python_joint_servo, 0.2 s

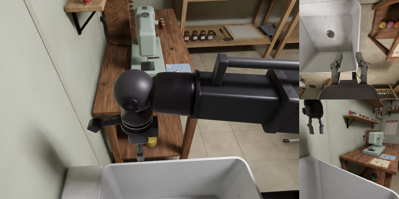R joints 10 125 98 0 -90 -10, 743 -121 1048, 0 0 -100, 0 -100 0, 35. Torso joints 743. Camera 725 120 1466, -2 -70 -71, -100 5 -2
arm.servo_j([0.174, 0.125, 0.098, 0.002, -1.569, -0.174])
arm.gripper.move(0.035)
torso.move(0.743)

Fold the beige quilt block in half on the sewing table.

arm.servo_j([0.261, 0.121, 0.093, 0.001, -1.569, -0.261])
arm.gripper.move(0.029)
